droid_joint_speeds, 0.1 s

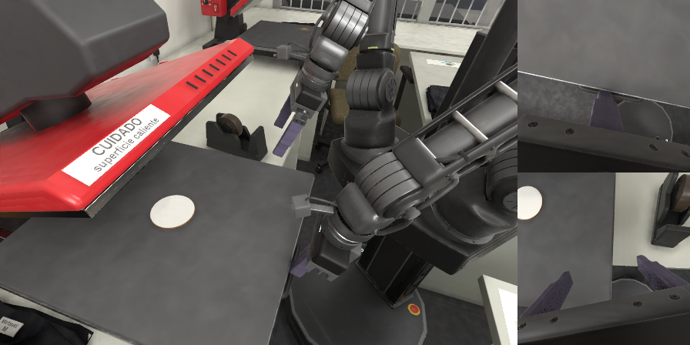R joints -17 -14 16 137 -38 62 78, 362 -162 224, 32 -19 -93, -50 -86 0, 110. L joints -53 15 -46 126 6 31 -43, 465 105 116, 23 -24 -94, -71 -70 0, 0. Torso joints 583. Camera 668 317 599, -35 -67 -66, -90 44 3

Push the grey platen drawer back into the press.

[0.00, 0.00, 0.00, 0.00, 0.00, 0.00, 0.00, 0.00, 0.15, 0.46, 0.29, -0.46, 0.30, 0.09, 0.01, 0.99, 0.000]
